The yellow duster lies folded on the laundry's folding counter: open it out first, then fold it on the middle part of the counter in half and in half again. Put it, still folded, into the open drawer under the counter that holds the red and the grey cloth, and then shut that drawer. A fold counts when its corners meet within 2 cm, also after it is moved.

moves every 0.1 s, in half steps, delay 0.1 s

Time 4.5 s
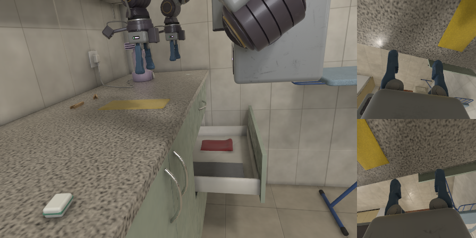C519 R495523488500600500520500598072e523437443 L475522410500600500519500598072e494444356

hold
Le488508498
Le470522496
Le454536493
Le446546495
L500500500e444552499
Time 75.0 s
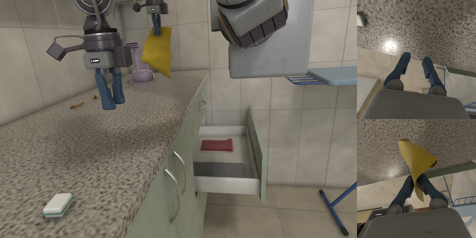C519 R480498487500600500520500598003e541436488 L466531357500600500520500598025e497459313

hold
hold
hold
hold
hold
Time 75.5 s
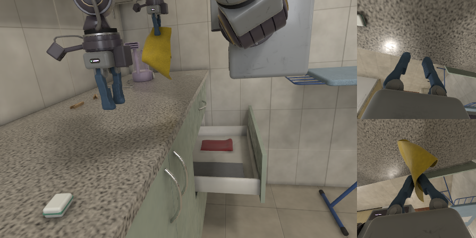C519 R480498487500600500520500598003e541436488 L466531357500600500520500598025e497459313

hold
R500522500
R498544498
R496564484504500498500
R492574466508500498500
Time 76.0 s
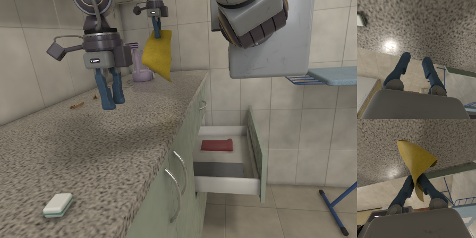C519 R480505486500600501520499598003e539437490 L466531357500600500520500598025e497459313

R491576448512500498500e454518505
R489576436514500498500
R487576432514500498500
R485574428514500498500
R485574426514500498500
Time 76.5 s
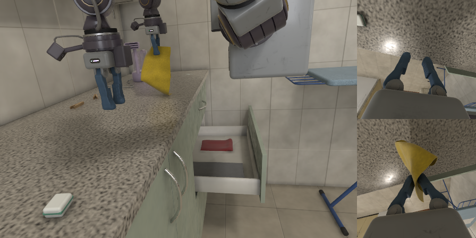C519 R477520474502599511520489597003e529440488 L466531357500600500520500598025e497459313

R485572426512500498500
R487572426512500498500
R487572424512500496500
R485572424514498496500
R485570424514498498500
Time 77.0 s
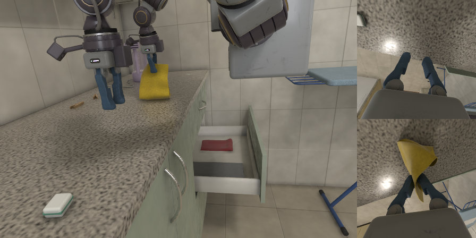C519 R474534459505598521520479596003e515445476 L466531357500600500520500598025e497459313

R487564430512500498500
R489556434510500498500
R489550438510500498500
R489546440510500498500
R489544440510500498500
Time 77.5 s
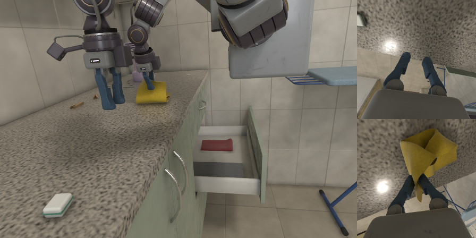C519 R472544448506596528519472594003e505453461 L466531357500600500520500598025e497459313

R489544442510500500500
R489540446508500500500
R491536452508498500500
R494524466
hold
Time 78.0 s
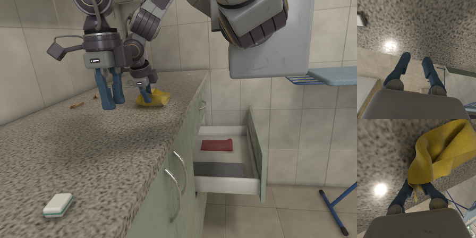C519 R470551438507594533519466592003e501461449 L466531357500600500520500598025e497459313

hold
hold
hold
hold
R502484512494500500500
R504466524488500502500
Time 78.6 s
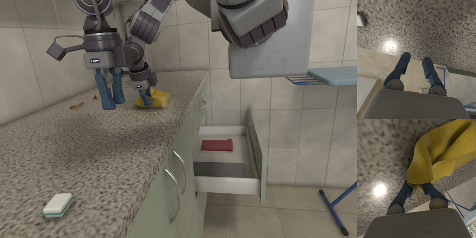C519 R470551437506594533518466592003e501461449 L466531357500600500520500598025e497459313

R506444540480500504500
R509428550476500504500
R511420556474500504500
R513416560474500504500
R515412568476500504500
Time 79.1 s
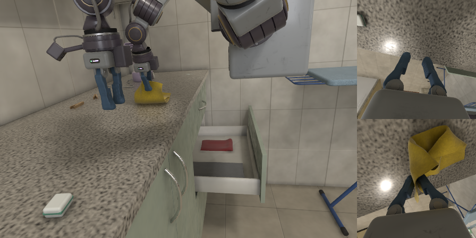C519 R472536447503599517519483597003e508450467 L466531357500600500520500598025e497459313

R517408576480500504500
R517406582482502504500e581462593
R519406586482500504500e583468585
R519406588484500502500e583476575
R519408590484500502500e583480561
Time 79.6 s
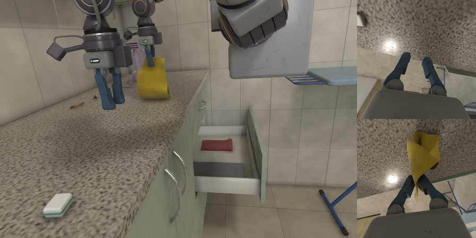C519 R475520462500600505520495598003e524442485 L466531357500600500520500598025e497459313

R519410592
R521412594
R521416596
R521420594
R517432580
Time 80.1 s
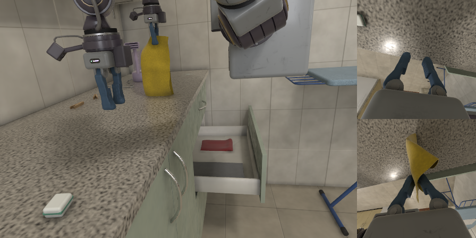C519 R479503480500600500519500598003e538438490 L466531357500600500520500598025e497459313

R513446562
R508466540
hold
R502494510500500500500
hold
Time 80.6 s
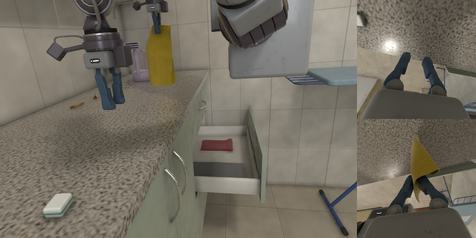C519 R480496488500600500520500598003e541436487 L466531357500600500520500598025e497459313

hold
hold
hold
hold
hold
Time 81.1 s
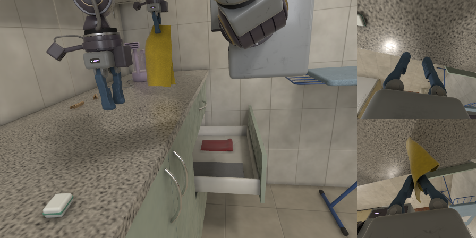C519 R481496489500600500520500598003e541436488 L466531357500600500520500598025e497459313

hold
hold
hold
hold
hold
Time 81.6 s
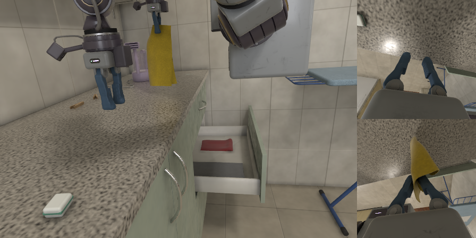C519 R481496488500600500520500598003e541436488 L466531357500600500520500598025e497459313

hold
hold
hold
hold
hold
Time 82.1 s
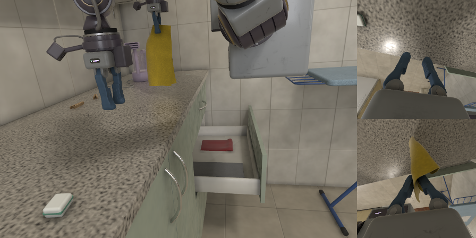C519 R481496488500600500520500598003e541436488 L466531357500600500520500598025e497459313

hold
hold
hold
hold
R500502500
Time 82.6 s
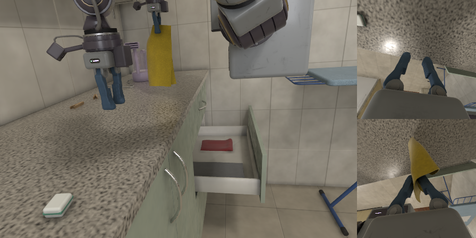C519 R481496488500600500520500598003e541436488 L466531357500600500520500598025e497459313

R500516504
R500534504
R498552490504500498500
R494562470506500498500
R491566452508500498500
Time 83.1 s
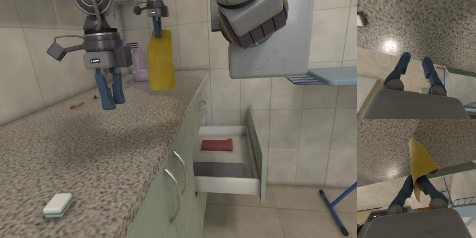C519 R480503487501600502520498598003e539438490 L466531357500600500520500598025e497459313

R487568442508500500500
R487566438508500500500
R487566434508500500500
R487568432508500498500
R487570432508500498500
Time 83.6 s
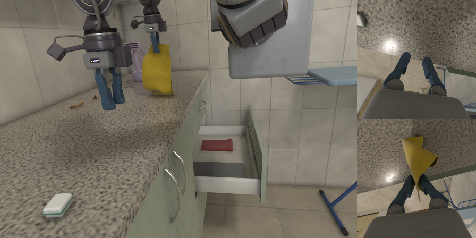C519 R478516476502600508520492598003e530440489 L466531357500600500520500598025e497459313

R487570430508500498500
R487570430508500498500
R487572430508500498500
R487572430508500500500
R487570430508500500500
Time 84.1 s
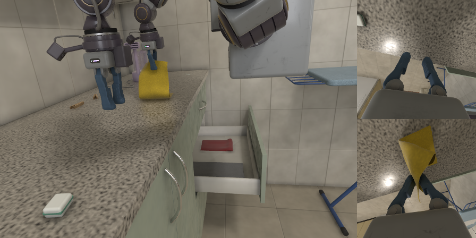C519 R475532461503599515520485597003e517444480 L466531357500600500520500598025e497459313

R487568430508500500500
R487562434506500498500
R489556440506500498500
R489550446506500500500
R491548448506498500500
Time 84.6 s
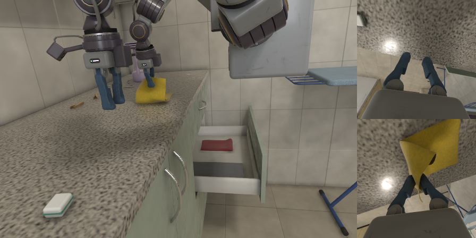C519 R472542450504598519520480596003e507451469 L466531357500600500520500598025e497459313

R491546448506498500500
R491544448506500498500
R491542450506500498500
R491538456
R494526470504500500500
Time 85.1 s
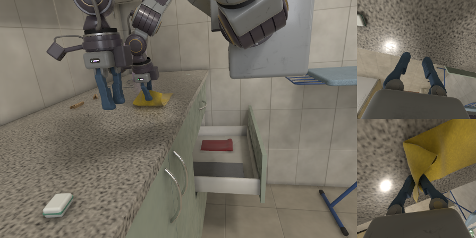C519 R470551439505597524519476595003e501458458 L466531357500600500520500598025e497459313

hold
hold
R500502498
hold
hold
R500498500494500502540
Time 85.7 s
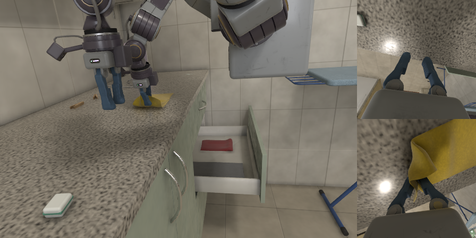C519 R470552438505597525519475595003e500460455 L466531357500600500520500598025e497459313

R500498500490500502540
R500496502484500504540
R500494502480500504500
R500494502480500504500e499496554
R500494502482500504500
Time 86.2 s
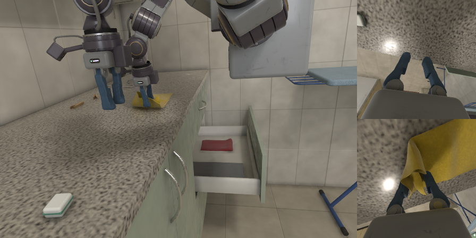C519 R470552438503599514520486597040e501458462 L466531357500600500520500598025e497459313

hold
hold
hold
hold
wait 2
R498502498492500502500
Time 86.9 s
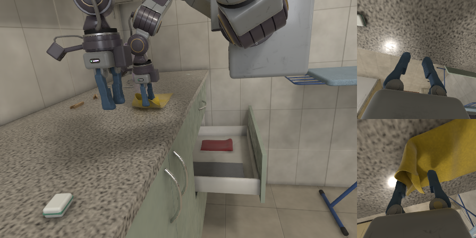C519 R470551438502599510520490597044e501458466 L466531357500600500520500598025e496459313

R498504498484500504500
R496506498474500506500
R494506496468500506500
R494502490470500506500
R492498482476500504500
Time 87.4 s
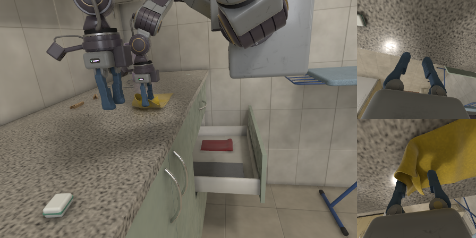C519 R469552437499600495520506598044e501460475 L466531357500600500520500598025e497459313

R492494470
R492494460
R491498454
R491504452
R491510452
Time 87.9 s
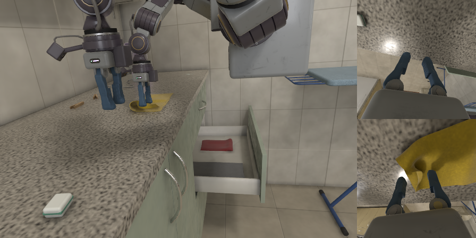C519 R468552430498599489520512597044e500461474 L466531357500600500520500598025e496459313

R491512452
R491508452
R491496456
R492466466
R496438484500500500504
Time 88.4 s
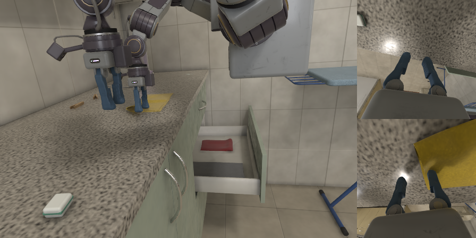C519 R466552421498599489520512597044e498463466 L466531357500600500520500598025e496459313

R500418516502500500500
R503412552506500500500
R507422592510500498500
R511436620512500498500
R510450634514500496500
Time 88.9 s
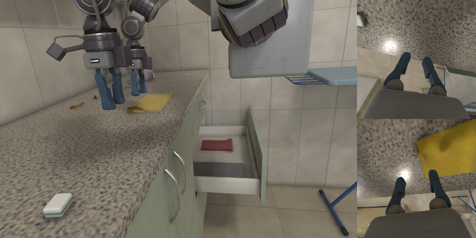C519 R466538429498600492520509598048e506453473 L466531357500600500520500598025e497459313

R512456634514500496500
R511466616512500496500e541478551
R509474590
R505484558506500498500
hold
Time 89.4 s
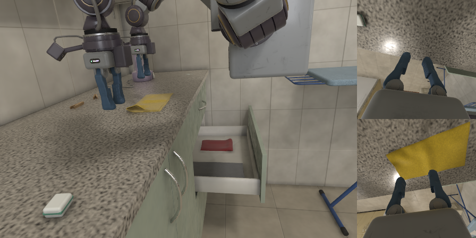C519 R468530451499600498520502598048e514448482 L466531357500600500520500598025e497459313

hold
hold
hold
hold
R500510486502498498500
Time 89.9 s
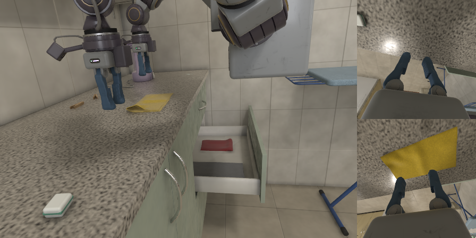C519 R468529454500600500520500598048e514447483 L466531357500600500520500598025e497459313

R502520470502496498500
R503534450502494500500
R503540438504492500500
R503540440
R501532450502494500500
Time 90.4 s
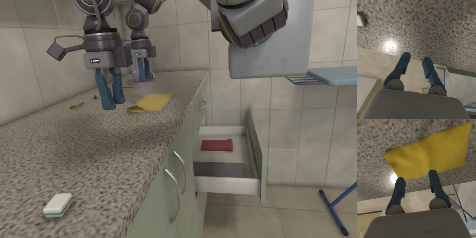C519 R469536444500600502516497599048e509450476 L466531357500600500520500598025e497459313

R500522468
hold
R500504494500498500500
hold
hold
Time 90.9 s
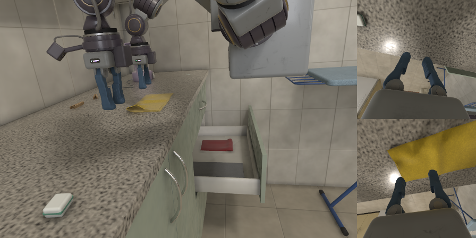C519 R469538441500600503514497599048e507451474 L466531357500600500520500598025e497459313

R500500500
R500502498
R498512486
R496526472
R493546456
R493562446
R493568454
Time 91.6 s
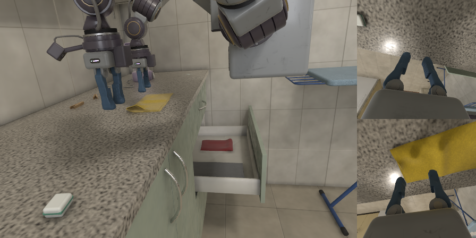C519 R468542437501600503514497599048e503455469 L466531357500600500520500598025e497459313

R496566468
R498556484
R500542494
R500534498
R500528500
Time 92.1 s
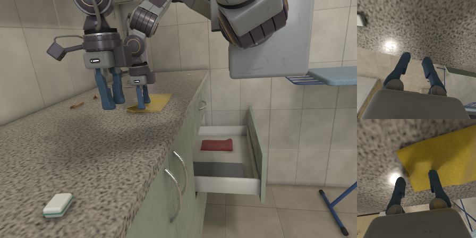C519 R467553432501600503514497599048e499461465 L466531357500600500520500598025e497459313

hold
R500510500
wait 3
R500510502500500500491
R500508504
R502508508500500500483
R502508512
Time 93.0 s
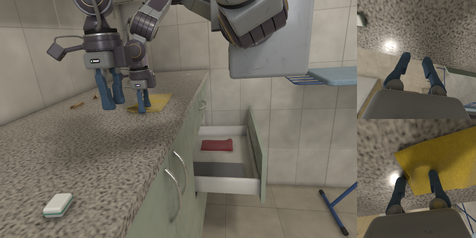C519 R467555432500600503514497599048e498462465 L466531357500600500520500598025e497459313

R502508516502500500476
R504510516
R504510514502500500490
R504510510500500500490
R504510512502500500490
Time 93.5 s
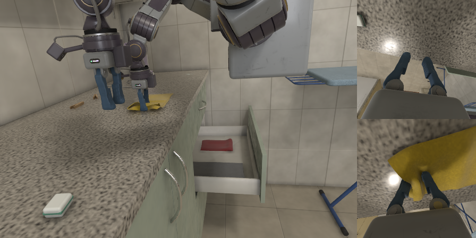C519 R467555435500600505514495599020e499462466 L466531357500600500520500598025e497459313

R504510512502500498491
R504510510502500498494
R504510508502500498495
R504510506500500500500
hold
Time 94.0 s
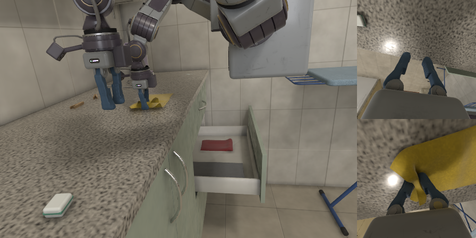C519 R468556437501600506515494599007e499461466 L466531357500600500520500598025e497459313

hold
hold
R504492514496500500500
R508472524490500500500
R510448540484500502500
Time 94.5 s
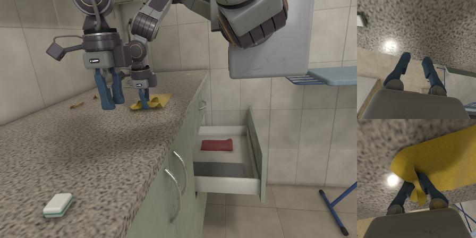C519 R468554439501600504515496599006e499461468 L466531357500600500520500598025e497459313

R509430552480500504500
R511426568476500504500
R513432580470500504500
R515452592464498504500
R517474596460500506500e578518639
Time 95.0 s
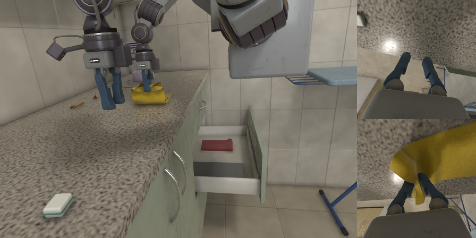C519 R470542451498599487514513598006e511453489 L466531357500600500520500598025e497459313

R517506590458500505500e568542631
R515532580460500506500e557558613
R511548566468500504500
R509552554474500504500
R507550546482500504500
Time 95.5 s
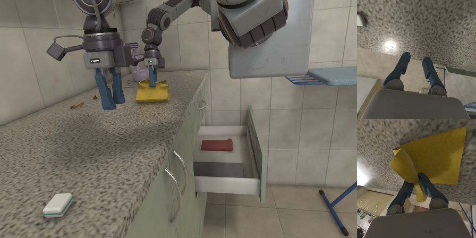C519 R473547468495592462513539591006e522463510 L466531357500600500520500598025e497459313

R506544538486500502500
R504530526
hold
hold
hold
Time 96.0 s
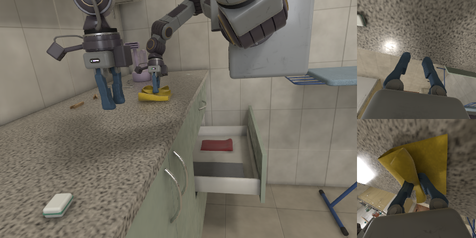C519 R473552472494590457513543589006e523467514 L466531357500600500520500598025e497459313

hold
R500500502506500500534
R500498504512500500500
R500498506522500498500
R502496508530500496500
R502496510534500494500
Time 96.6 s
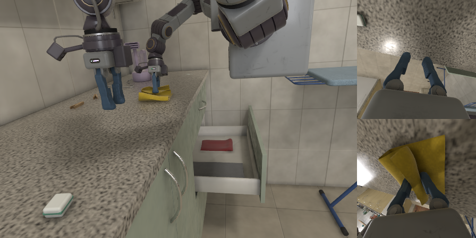C519 R473552472494593464513537592021e522465511 L466531357500600500520500598025e497459313

R502494510534500494500
R500496510530500494500
R500496508524500496500
hold
R500498502
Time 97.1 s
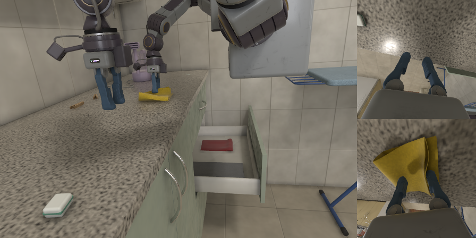C519 R474551474498599483514517598040e518459504 L466531357500600500520500598025e497459313

hold
hold
R504502516508500498500
R506502532514500498500
R507490546520502496500
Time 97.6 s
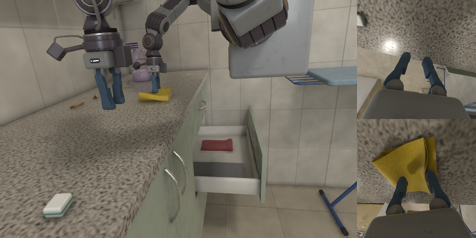C519 R474551475498599487514513598040e517459503 L466531357500600500520500598025e497459313

R507472548522506496500
R504442534520508496500
R500420512514510498520
R496420488508508498500
R496436474
